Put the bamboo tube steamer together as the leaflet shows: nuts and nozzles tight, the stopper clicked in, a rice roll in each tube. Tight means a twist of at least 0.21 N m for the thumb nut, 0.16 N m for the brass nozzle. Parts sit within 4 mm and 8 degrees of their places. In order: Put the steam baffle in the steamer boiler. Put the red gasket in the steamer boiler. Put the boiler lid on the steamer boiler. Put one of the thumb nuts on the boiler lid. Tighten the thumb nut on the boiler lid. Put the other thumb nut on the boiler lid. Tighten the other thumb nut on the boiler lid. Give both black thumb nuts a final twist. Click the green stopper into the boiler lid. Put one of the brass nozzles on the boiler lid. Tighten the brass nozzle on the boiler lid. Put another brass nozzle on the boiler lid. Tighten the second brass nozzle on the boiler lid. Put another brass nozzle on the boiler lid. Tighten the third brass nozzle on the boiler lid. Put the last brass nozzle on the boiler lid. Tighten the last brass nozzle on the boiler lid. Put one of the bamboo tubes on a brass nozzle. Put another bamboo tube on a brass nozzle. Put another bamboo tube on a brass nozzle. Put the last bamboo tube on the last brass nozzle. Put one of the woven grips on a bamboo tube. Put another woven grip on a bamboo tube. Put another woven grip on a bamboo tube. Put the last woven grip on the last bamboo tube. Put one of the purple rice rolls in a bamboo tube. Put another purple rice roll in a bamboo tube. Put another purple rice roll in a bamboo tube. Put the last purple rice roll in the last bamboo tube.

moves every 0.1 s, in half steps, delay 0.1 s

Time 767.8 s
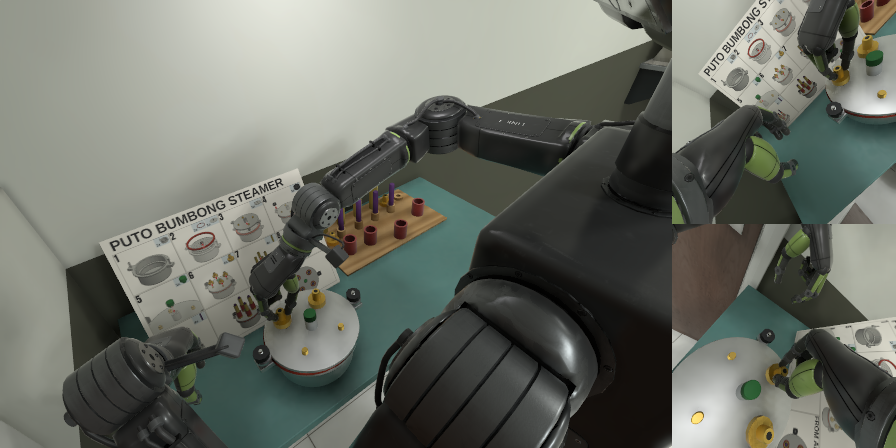C538 R466632350500600499414500450003t516535624i515561625m507545563r490543556l478542551e546567407 L438626315500600500536500407041t515481624i523425625m506425625r490460566l478461560e485633266

hold
Rt500510497i502489496
R502498500t500506498i501493498
Rt500501500i500498500
Rt500499500i500502500
Rt500497500i500504500
Rt500497500
hold
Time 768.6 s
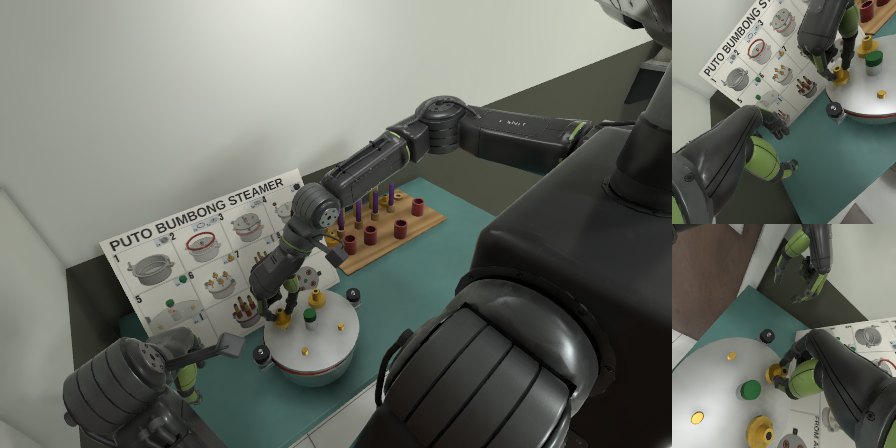C538 R466632350500600499414500450007t515532624i515564626m507545563r490543556l478542551e546567407 L438626315500600500536500407041t515481624i523425625m506425625r490460566l478461560e485633266

Rt500498500m500500502r500499502l500499501
Rt500498500m500497504r500498505l501498505
Rm500500505r500499504l500499503
R502498502m500500504r500497504l501498505
R500498502m499502505r500498504l500499504
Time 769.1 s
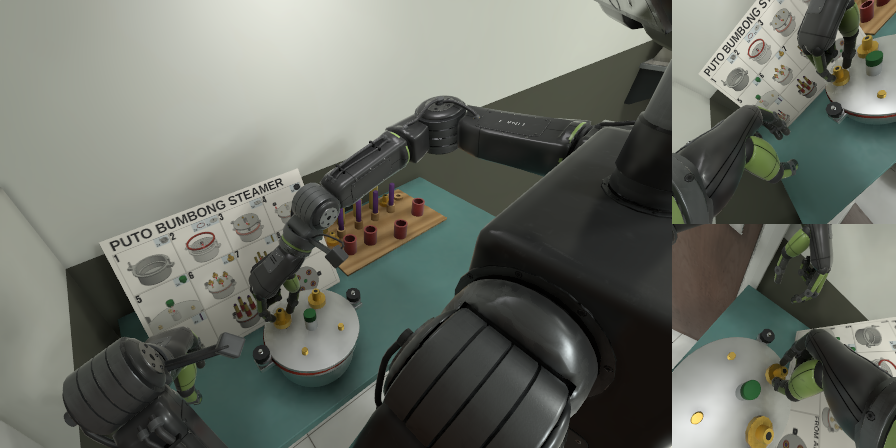C538 R466632350500600499414500450010t515529624i515565626m507543566r490542560l478540555e546567407 L438626315500600500536500407041t515481624i523425625m506425625r490460566l478461560e485633266

Rm499500506
R502498500l500500502
Rm500499503r500500502
Rm500500502l501500501
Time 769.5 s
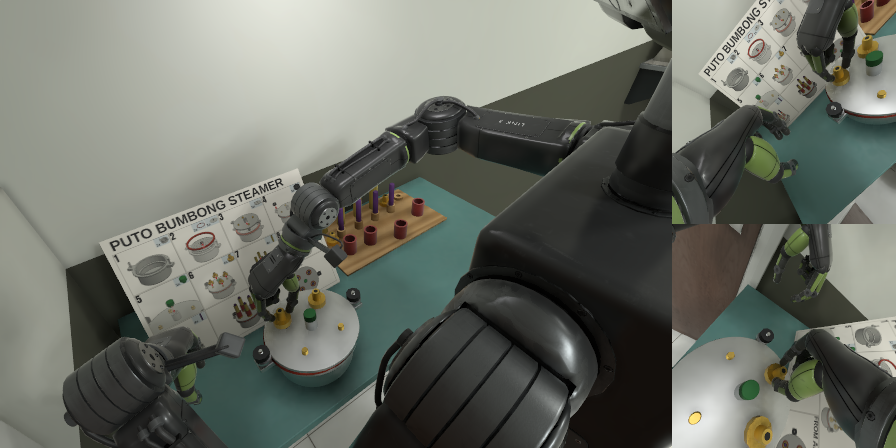C538 R465633351500600499414500450011t515529624i515565626m506544573r490540564l478539559e546567407 L438626315500600500536500407041t515481624i523425625m506425625r490460566l478461560e485633266

Rt500505500i500494500r500501502
hold
Rt500505500i500494500
Rt500501499i500497499
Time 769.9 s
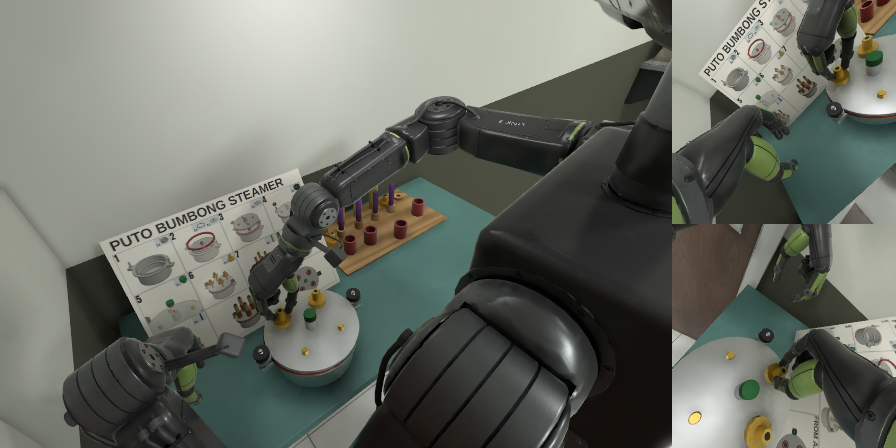C538 R465633351500600499414500450006t515532625i515562626m506544574r490540566l479539559e546567407 L438626315500600500536500407041t515481624i523425625m506425625r490460566l478461560e485633266

Rt500505498i501493498m500500498r500500498l500500499
Rt500506498m500500497r500500497l500500497
hold
Rm500500497r500500497
Rm500500497r500500497l500500498
Rm500500497l500500498
